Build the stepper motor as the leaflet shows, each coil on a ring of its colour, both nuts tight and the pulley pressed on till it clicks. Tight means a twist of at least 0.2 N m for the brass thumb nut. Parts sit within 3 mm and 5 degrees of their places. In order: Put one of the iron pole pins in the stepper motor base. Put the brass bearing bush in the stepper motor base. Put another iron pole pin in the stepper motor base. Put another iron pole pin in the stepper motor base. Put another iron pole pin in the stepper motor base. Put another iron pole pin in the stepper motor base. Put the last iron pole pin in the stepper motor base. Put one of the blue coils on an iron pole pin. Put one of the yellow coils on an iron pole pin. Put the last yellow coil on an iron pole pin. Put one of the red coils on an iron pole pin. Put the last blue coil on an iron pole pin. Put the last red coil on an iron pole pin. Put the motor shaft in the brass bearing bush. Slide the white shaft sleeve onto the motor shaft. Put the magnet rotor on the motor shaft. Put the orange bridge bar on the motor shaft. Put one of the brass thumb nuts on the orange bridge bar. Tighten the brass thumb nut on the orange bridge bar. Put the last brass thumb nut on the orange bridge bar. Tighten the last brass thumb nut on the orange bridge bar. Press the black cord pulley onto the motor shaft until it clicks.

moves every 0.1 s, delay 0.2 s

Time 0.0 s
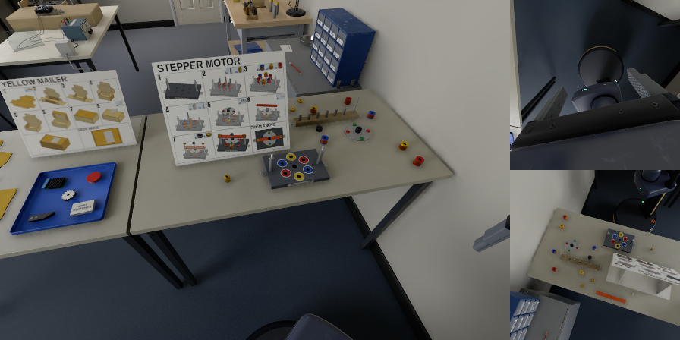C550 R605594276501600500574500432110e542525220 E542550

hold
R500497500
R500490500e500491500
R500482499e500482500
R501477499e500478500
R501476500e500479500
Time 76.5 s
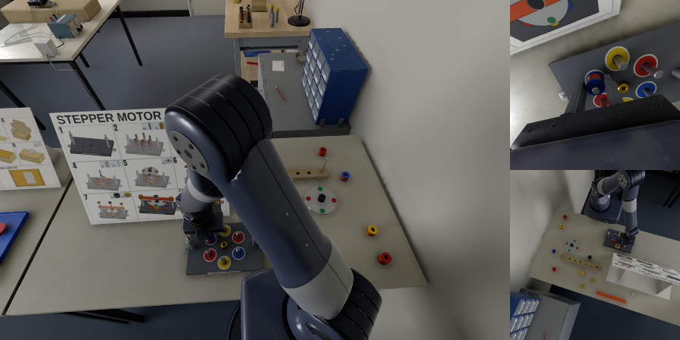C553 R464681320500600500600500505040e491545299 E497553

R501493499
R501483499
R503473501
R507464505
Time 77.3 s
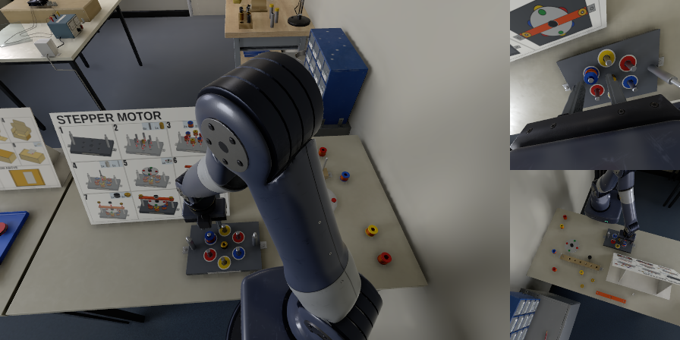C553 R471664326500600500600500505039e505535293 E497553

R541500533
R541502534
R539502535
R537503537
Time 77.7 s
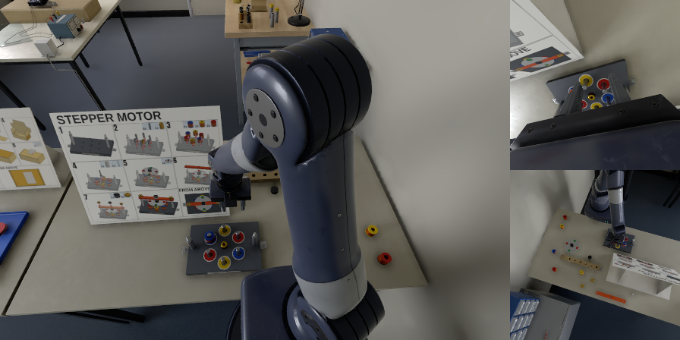C553 R488662340500600500600500505047e514534298 E497553

R535503541
R532503542
R529502545
R525502547
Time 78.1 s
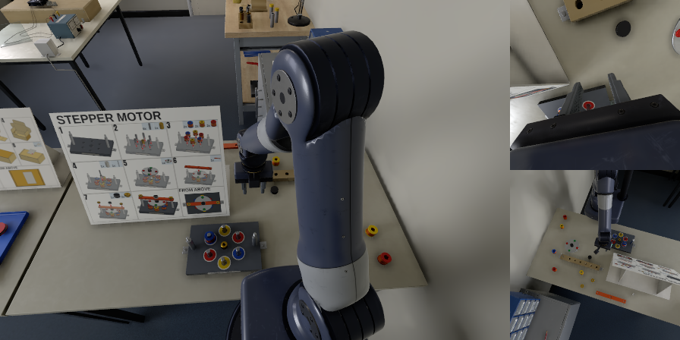C553 R504664357500600500600500505047e520537308 E497553

R522502548
R519502549
R518503549
R517504549
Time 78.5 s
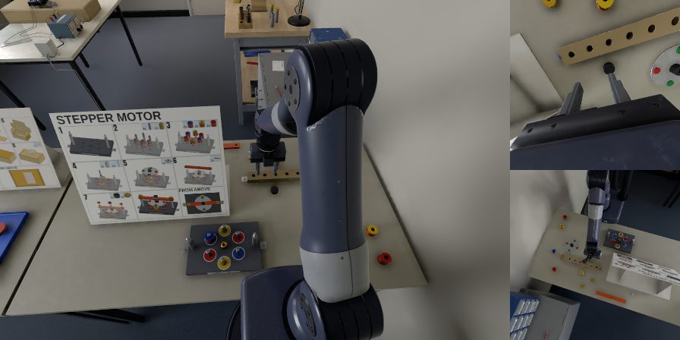C553 R514664378500600500600500506047e525545320 E497553

R516507547
R514513542
R510518530
R506520516
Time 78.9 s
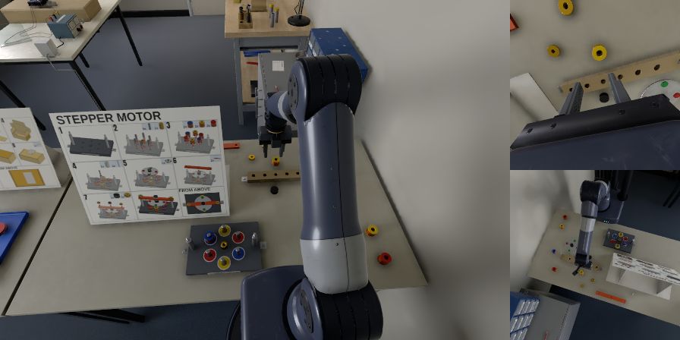C553 R521668398500600500600500506047e528556332 E497553

R502517506
R500510501
hold
R501500499
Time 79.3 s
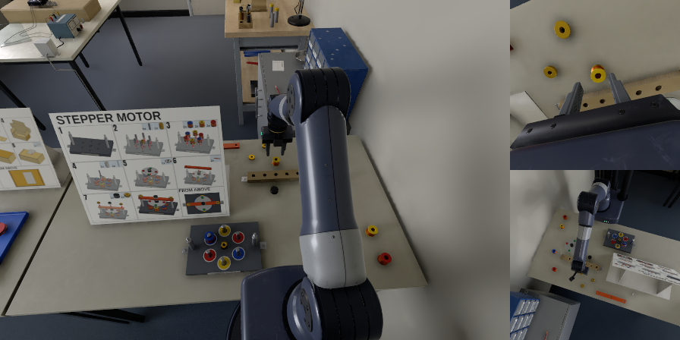C553 R522676402500600500600500506047e528563337 E497553

hold
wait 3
R500499498
hold
R500499498
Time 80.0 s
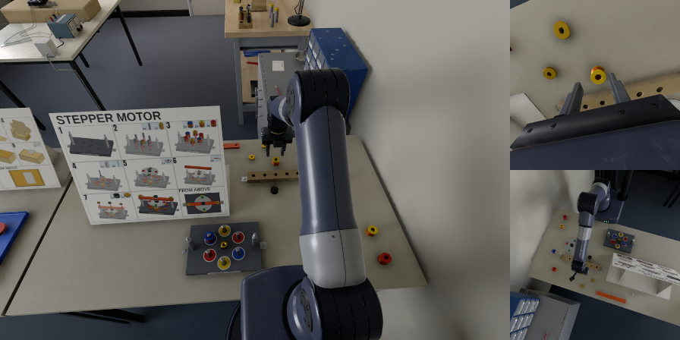C553 R522676402501600500600499505047e528563337 E497553

hold
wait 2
R503507499
R506516498
R505520498
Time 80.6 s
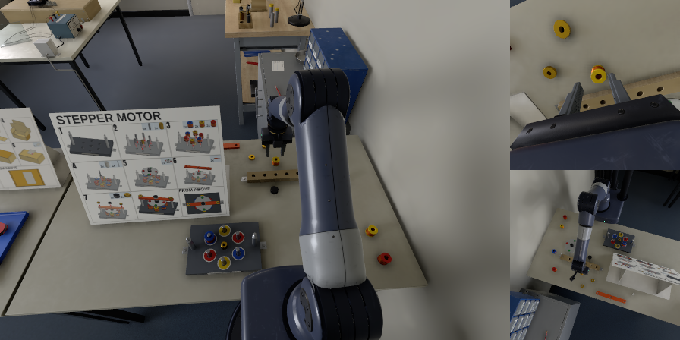C553 R523677402501600500600499506047e528563337 E497553

R503519498
R502513499
R501507499
hold
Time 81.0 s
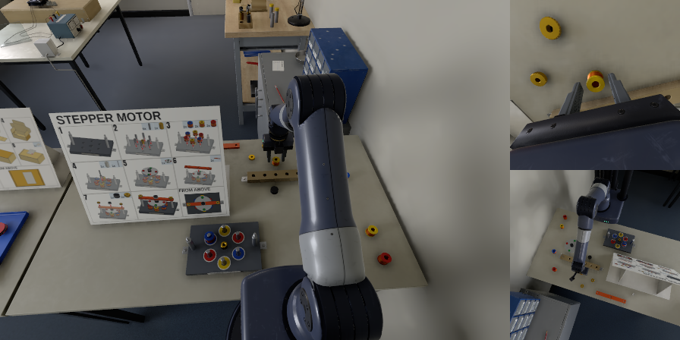C553 R524685402501600500600499506047e529568340 E497553

hold
R501499499500500501477
hold
hold
